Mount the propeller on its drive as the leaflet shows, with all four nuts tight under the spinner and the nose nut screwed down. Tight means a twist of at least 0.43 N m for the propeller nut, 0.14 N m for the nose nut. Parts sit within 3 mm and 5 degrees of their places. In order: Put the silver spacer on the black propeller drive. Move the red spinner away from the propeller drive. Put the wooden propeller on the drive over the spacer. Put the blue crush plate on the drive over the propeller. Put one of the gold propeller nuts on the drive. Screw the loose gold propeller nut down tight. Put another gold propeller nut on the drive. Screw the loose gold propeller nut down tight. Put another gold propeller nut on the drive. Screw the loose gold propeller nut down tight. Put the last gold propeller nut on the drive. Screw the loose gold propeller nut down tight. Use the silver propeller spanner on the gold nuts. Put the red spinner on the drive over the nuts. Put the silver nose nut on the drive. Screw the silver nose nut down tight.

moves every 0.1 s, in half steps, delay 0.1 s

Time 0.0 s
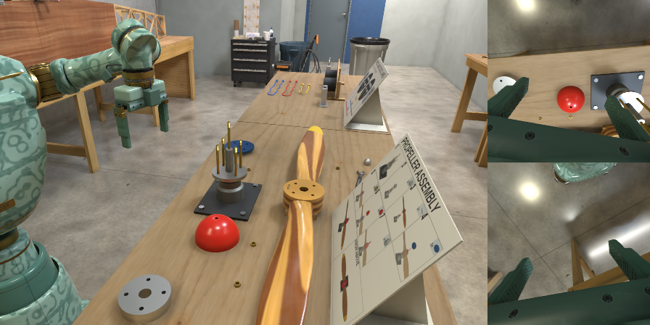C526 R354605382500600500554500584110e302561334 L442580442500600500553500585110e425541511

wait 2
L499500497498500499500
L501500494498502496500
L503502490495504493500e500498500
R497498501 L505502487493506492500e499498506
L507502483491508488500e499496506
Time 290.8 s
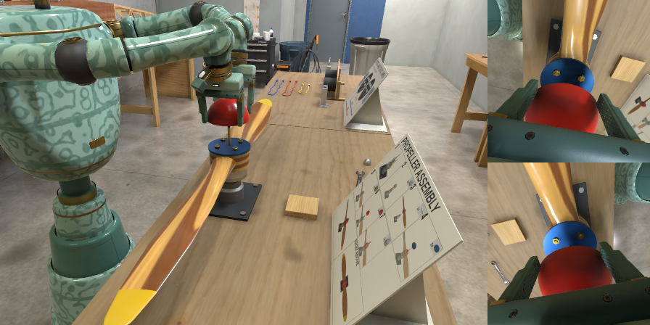C526 R487580465505598520403500525085e415535434 L493580487495598480597500475085e466520564

R501538503 L497540498e503512499
R499532502 L497532498e504514498
R499522502 L497520498e502516501
R499512502 L497510498e502506497
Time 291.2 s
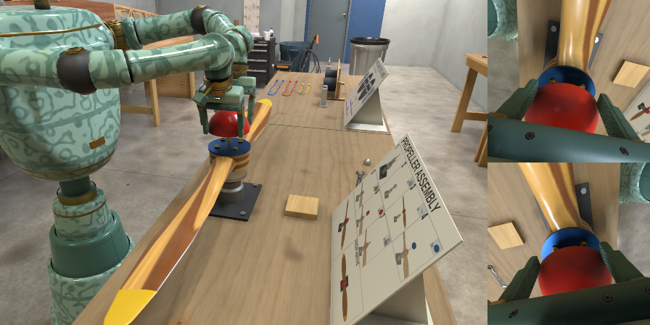C526 R487587465505598520403500525085e415538433 L493587487495598480597500476085e467522564

Le500500500
hold
R500500504
hold
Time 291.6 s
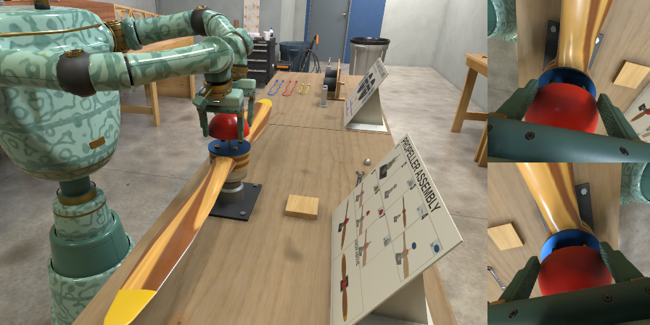C526 R487588464505598520403500525085e415539433 L493588487495598480597500476085e467523564

hold
R499504502 L497502498500500500500
R499510502 L497508498
R501518503 L497518498
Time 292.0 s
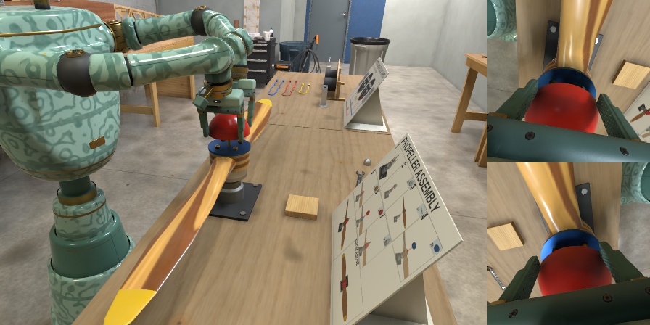C526 R487588464505598520403500525085e415539433 L493588487495598480597500476085e467523564

R501524503503500499500 L498524496501500498500
R501526503 L498526496
R498524503504500498500 L498524496
R498518503 L497518498500502500500
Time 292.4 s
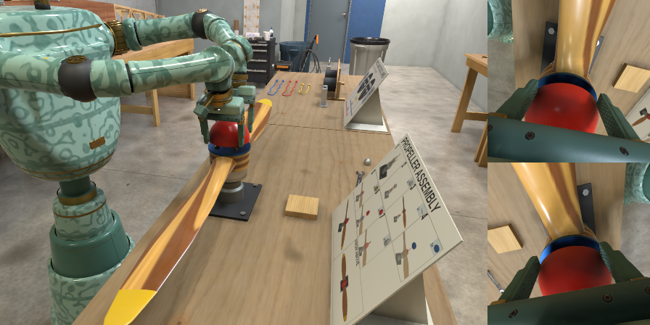C526 R488593464505598520403500525085e415542433 L493593487496598481597499476085e467525563

R499514506 L497512498
R500506504
R500504504500500500500 L497502498
L497500498
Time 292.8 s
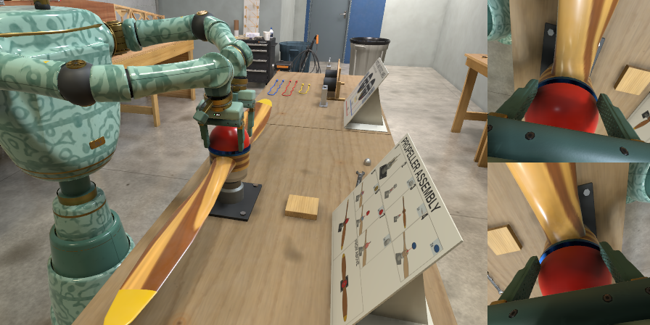C526 R487596464506598521403501525085e414544432 L493596487496598482597499476085e468527563

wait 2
R501502503 L497502498
R501506503 L497504498
R501508503 L497506498
R501506503 L497506498
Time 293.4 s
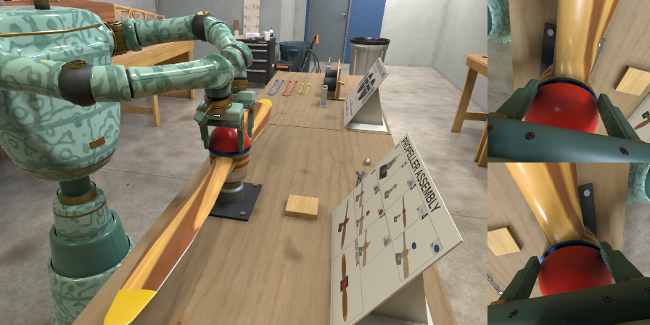C526 R487597464506598521403500525085e414545433 L493597487496598482597499476085e468527563

R500504504 L497504498
R500502504 L497502498
hold
R500502504501500498521 L497500498500500500521
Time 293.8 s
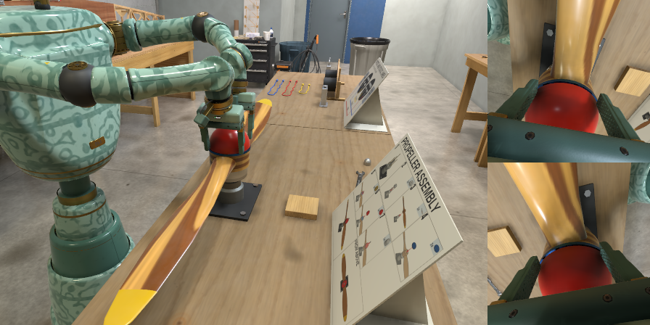C526 R488598464506598521403501525085e414545433 L493597487496598482597499476085e468528562

hold
L498500499
hold
hold
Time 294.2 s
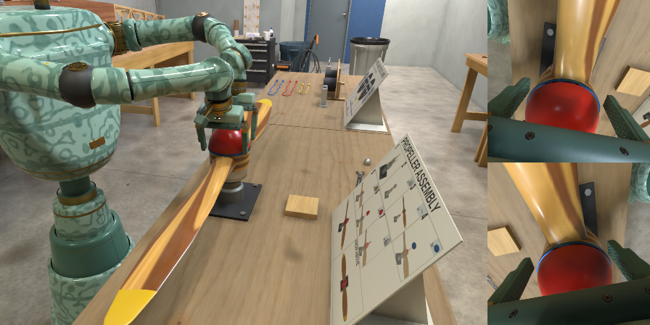C526 R488598465506598521403501525106e414546433 L493598487496598482597499476106e468528562

hold
R498494496500500500503 L500494504500500500504
R496486491 L501486510
R493474480 L504472518
R487464470 L504458525
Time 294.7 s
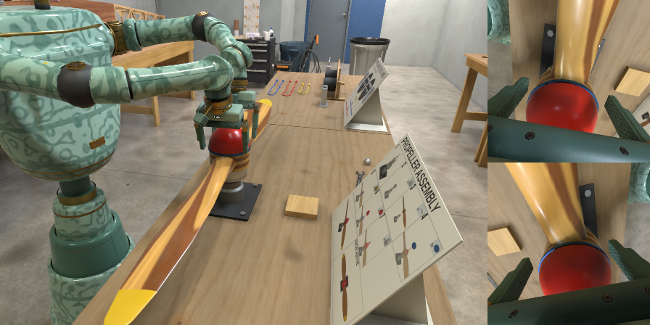C526 R487596464506598521403501525109e414545432 L493596488496598482597499476110e468527563

R473454457499500502500 L506440531
R457450446496500502500 L504426530
R433456439495500502500 L502420522
R411464434494500503500 L499422513
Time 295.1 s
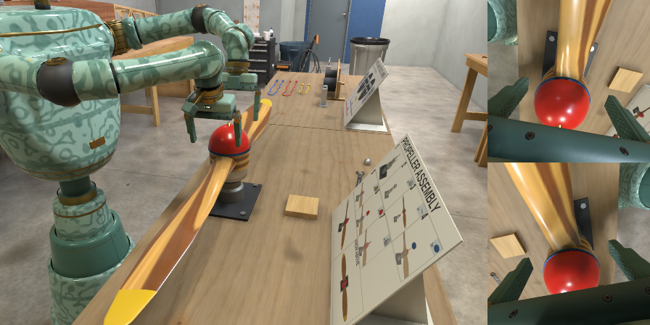C526 R481587454506598519403501525109e411541421 L495583494496598481597499476110e466521569

R397472430493500505500 L499440506
R392476427491500504500 L499458502
R390474426491500504500 L500478500
R391472429490500506500
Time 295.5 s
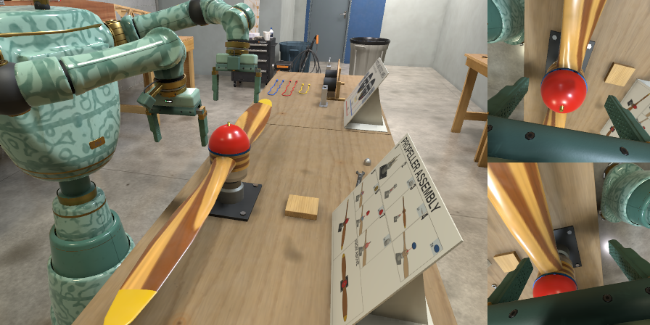C526 R457581438505599513403502525109e393538395 L495572495496598481597499476110e465515570

R391470432490500506500e417484435
R389470433490500506500
R389470433490500506500
R393472433490500506500
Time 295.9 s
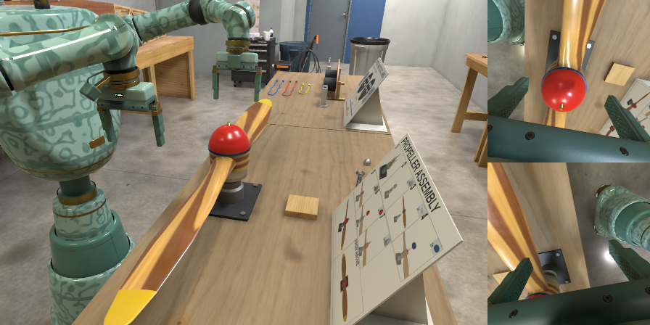C526 R438575426503600506403501525109e379535385 L495572495496598482597499476110e465514570

R404476439493500505500
R418482447493500505500
R441486462
R461490476496500502500
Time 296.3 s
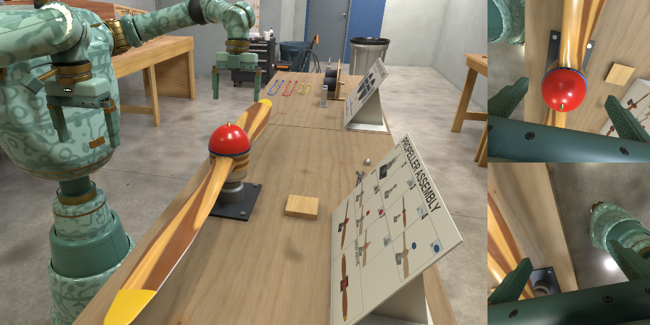C526 R418571413501600501403501525109e357531376 L495572495496598482597499476110e465514570

R479496488
hold
hold
hold
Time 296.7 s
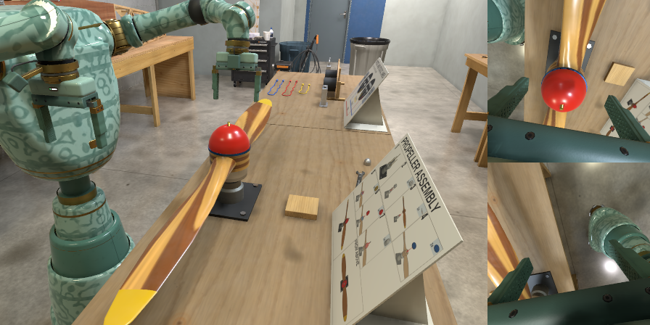C526 R416570411500600500403500525109e354531376 L495572495496598482597499476110e465514570

R499498502
B502502498
B504505493
B508508488
B511512484
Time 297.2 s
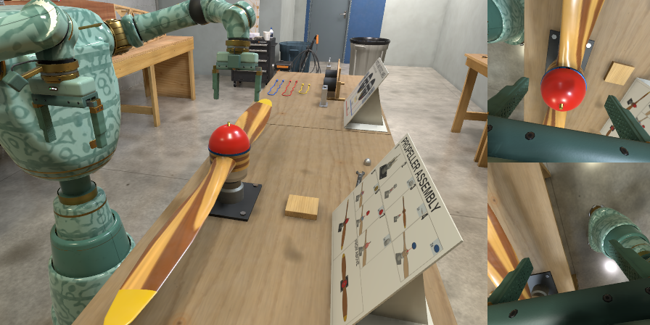C526 R416570411500600500403500526109e354530376 L495571494496598482597499475110e466514570

B514516479
B517519474
B520521470
B523524467
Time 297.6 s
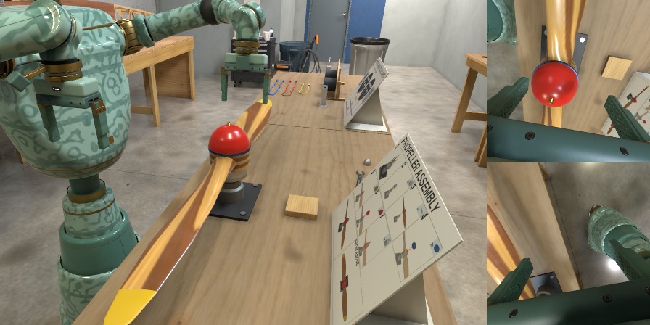C526 R418570411500600500405500532109e354530381 L503571488495598482595499468110e481514565

B525526464
B527528461
B528529459
B529530458
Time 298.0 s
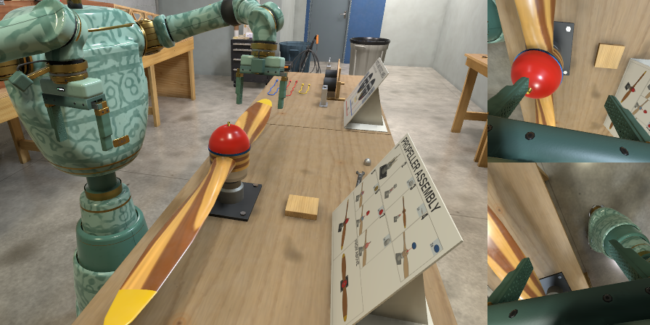C526 R421570410500600500409500542109e354531387 L514572478493598483591499459110e501514556

B529531458
B530531457
B529530458
B528529459
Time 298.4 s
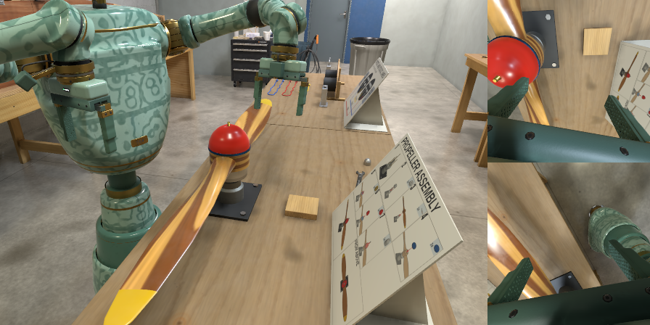C526 R425570409500600500415500553109e356531394 L525572464491598484585499448110e522514543

B527528461
B525527463
B523525466
B521522469
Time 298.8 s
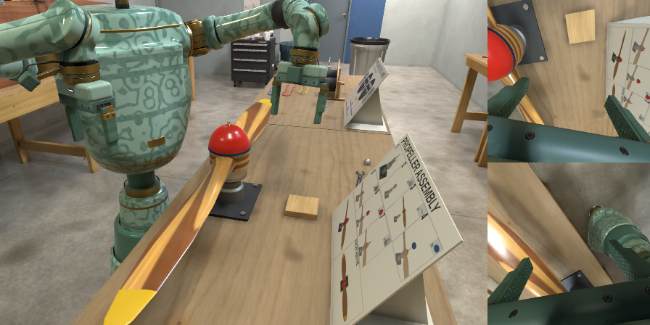C526 R428570407500600500422500562109e357531400 L534572451489598485579499438110e539514530

B518519474
B515517477
B512514482
B509510487
